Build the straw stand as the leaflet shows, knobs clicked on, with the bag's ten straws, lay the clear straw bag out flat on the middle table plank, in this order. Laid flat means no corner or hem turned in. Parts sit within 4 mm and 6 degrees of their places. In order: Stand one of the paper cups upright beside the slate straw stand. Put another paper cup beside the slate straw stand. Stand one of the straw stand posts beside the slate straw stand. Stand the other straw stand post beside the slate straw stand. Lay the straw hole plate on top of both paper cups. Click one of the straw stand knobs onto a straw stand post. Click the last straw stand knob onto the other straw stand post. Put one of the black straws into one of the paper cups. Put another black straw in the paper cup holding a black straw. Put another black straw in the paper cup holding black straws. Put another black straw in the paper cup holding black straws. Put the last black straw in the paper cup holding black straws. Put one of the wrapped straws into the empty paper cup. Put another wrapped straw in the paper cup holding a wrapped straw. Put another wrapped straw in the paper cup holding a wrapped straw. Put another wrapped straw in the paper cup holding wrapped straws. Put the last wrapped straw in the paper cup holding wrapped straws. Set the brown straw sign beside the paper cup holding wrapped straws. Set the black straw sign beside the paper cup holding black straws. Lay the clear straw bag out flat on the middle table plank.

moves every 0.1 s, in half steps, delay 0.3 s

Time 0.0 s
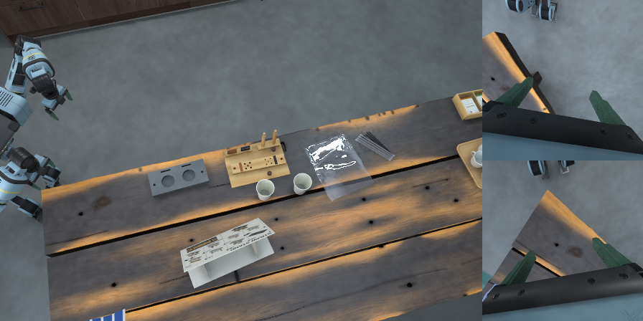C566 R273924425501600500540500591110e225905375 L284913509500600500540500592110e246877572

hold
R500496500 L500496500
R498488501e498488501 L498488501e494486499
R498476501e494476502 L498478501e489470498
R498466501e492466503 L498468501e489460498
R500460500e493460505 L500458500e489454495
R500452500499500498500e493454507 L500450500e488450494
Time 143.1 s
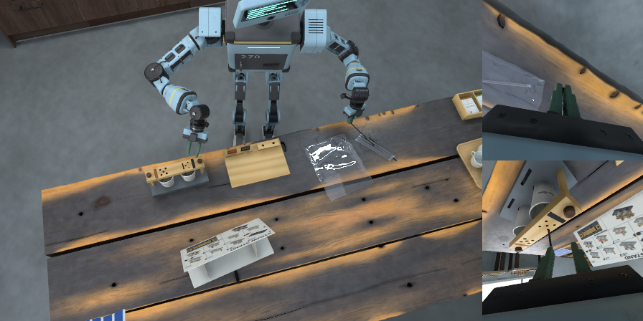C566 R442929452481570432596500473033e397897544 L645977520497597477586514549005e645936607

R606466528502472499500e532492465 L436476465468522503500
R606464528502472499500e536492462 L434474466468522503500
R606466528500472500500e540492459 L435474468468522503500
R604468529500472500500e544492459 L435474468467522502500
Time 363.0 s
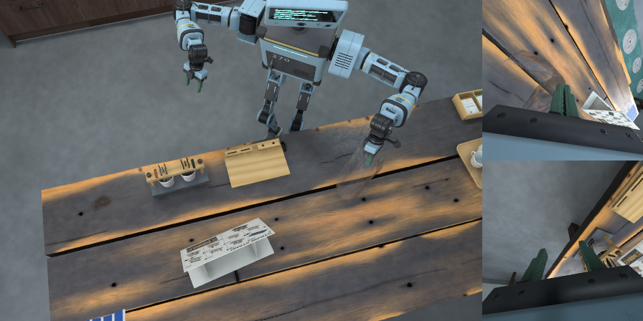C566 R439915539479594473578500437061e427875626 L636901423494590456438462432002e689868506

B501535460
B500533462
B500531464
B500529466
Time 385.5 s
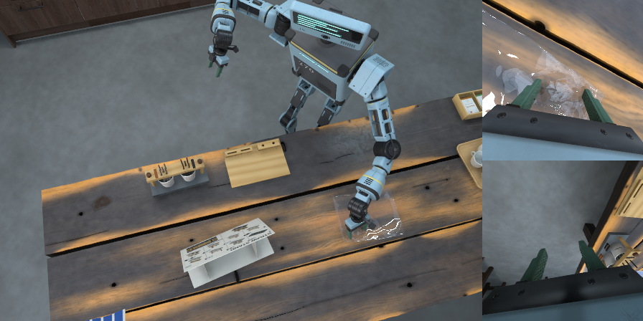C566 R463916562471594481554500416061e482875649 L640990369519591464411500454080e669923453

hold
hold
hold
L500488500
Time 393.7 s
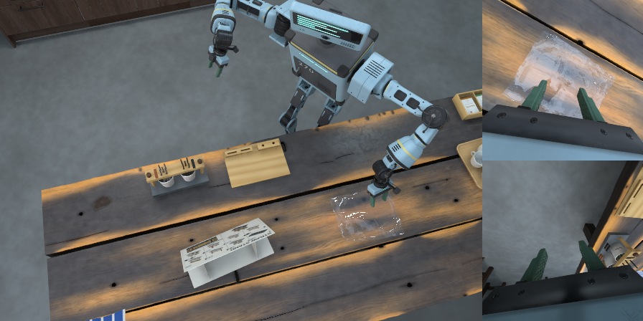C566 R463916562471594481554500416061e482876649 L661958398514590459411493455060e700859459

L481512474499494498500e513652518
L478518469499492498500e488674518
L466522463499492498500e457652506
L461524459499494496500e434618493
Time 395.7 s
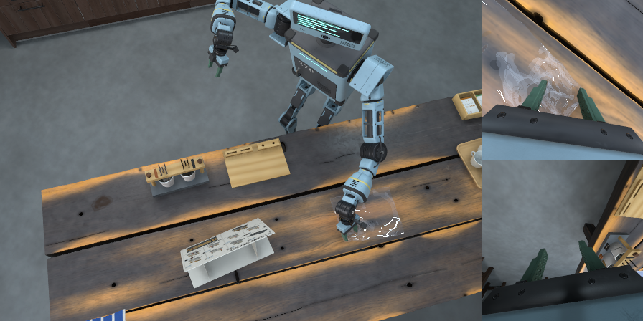C566 R463916562471594481554500416061e482875649 L631989366529588464422500437060e654926452

hold
hold
L501488502
L501472502
L503456500
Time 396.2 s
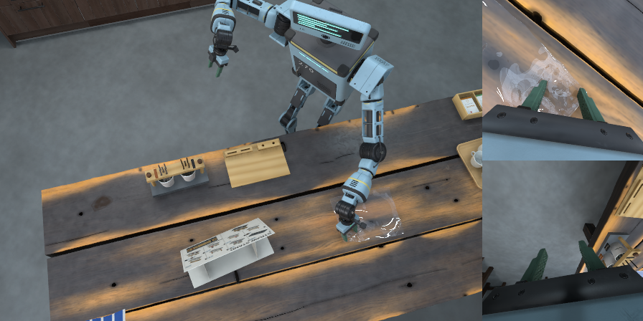C566 R463916562471594481554500416061e482875649 L631989366529588463422500438060e653926452

L503450505500500500520
L510448510
L518450519501502502500
L538452536500508503500
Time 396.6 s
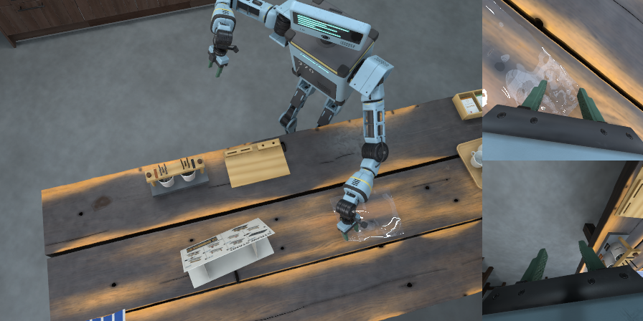C566 R463916562471594481554500416061e482875649 L631984366529588463422500438060e656925452

L554454555499512506500
L562456566499514506500
L562460566501514504500
L552468559501512504500
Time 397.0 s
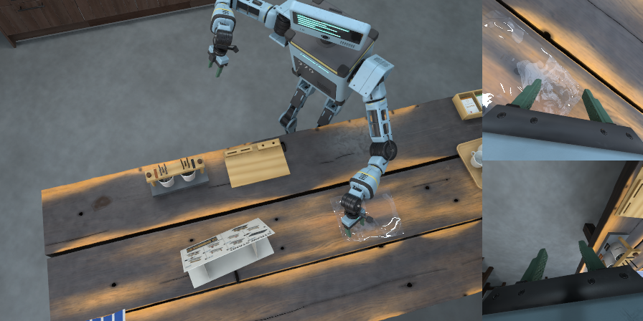C566 R463916562471594481554500416061e482875649 L636973371527588462420499440080e668923453

L540476545501508504500
L535480539501506502500e562432517
L533482536501508502500e553432516
L527482535501508502500e545456525
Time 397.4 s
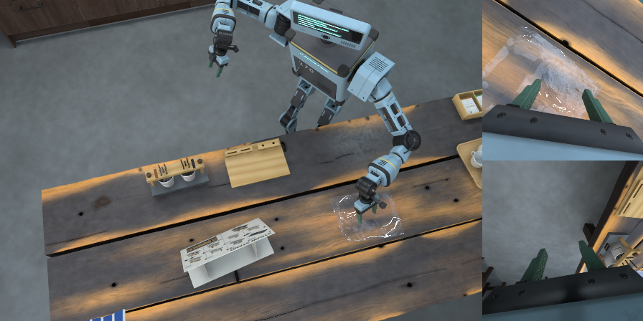C566 R463916562471594481554500416061e482875649 L649965385521589459415496448080e693914461

L524486534502506503500e536496536
L528482532500506503500e531524547
L533486533501506502500e528544556
L542478541500508503500e528550571
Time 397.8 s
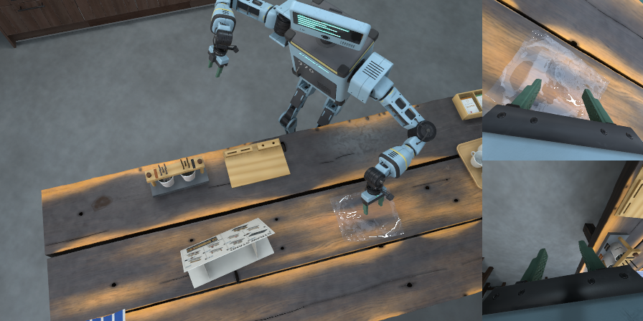C566 R463916562471594481554500416061e482875649 L656961393517589458412494452080e705901465

L552470556501510504500e536544588
L562464566501512504500e537538599
L567462570500514503500
L566464571498514504500
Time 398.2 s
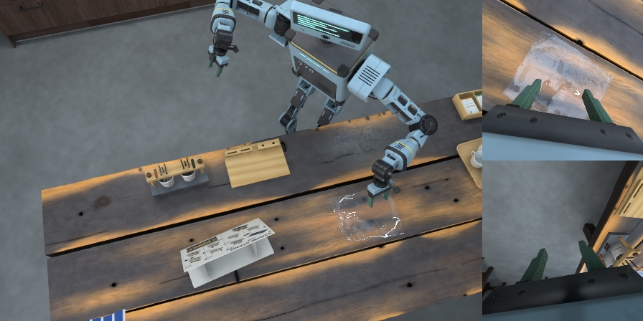C566 R463916562471594481554500416061e482875649 L662957401512590458410492457080e711909478

L564464569499512506500
L556468561501510504500
L544476547501508502500
L528486532501506502500
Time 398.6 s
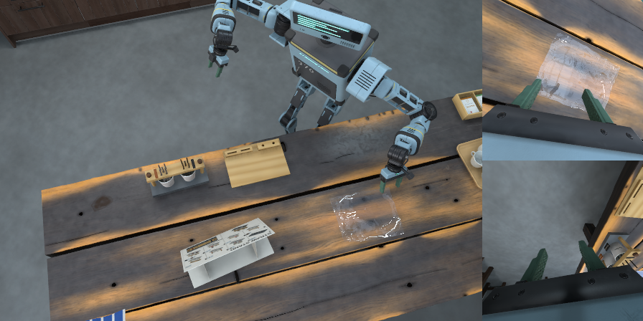C566 R463916562471594481554500416061e482875649 L676949416505590456407489466080e718916500

L514492517501504502500
L507496507
L503498505
hold
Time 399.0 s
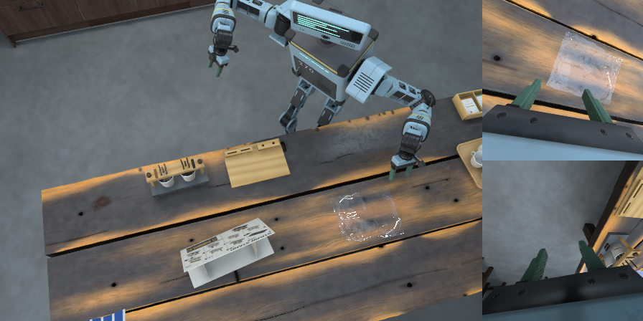C566 R463916562471594481554500416061e482875649 L686943426500590456405486472080e721917515

hold
hold
hold
hold
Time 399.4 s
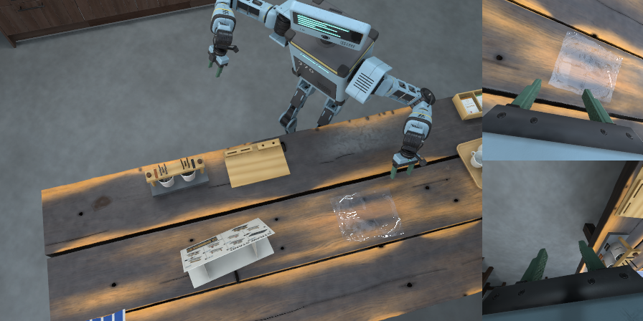C566 R463916562471594481554500416061e482875649 L687943428499590456405486473080e721917517

hold
hold
hold
hold
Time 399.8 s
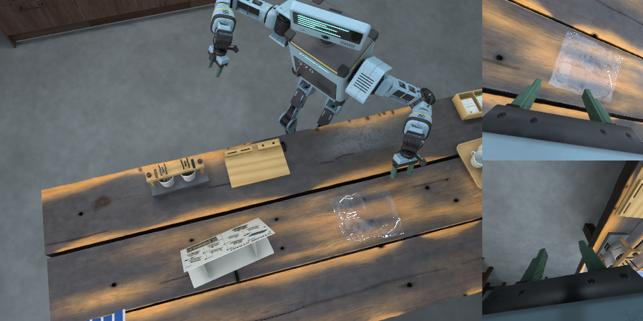C566 R463916562471594481554500416061e482875649 L687943428500590456405486473080e721917517

hold
hold
hold
hold
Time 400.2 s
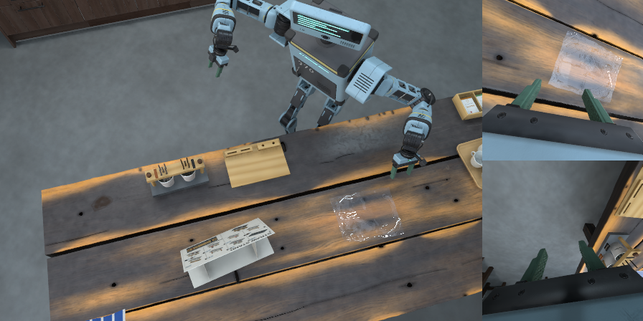C566 R463916562471594481554500416061e482875649 L687943428500590456405486473080e721917517

done
